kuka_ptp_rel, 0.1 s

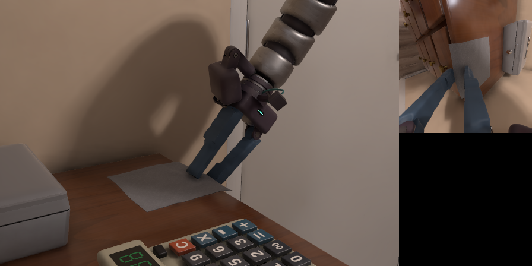R joints -7 26 30 16 46 15 -44, 659 -93 10, 48 47 -74, 52 53 67, 30. Torso joints 309. Camera 492 660 313, 20 -94 -28, -98 -21 0

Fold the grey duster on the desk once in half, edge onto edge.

GRIP(17.6)
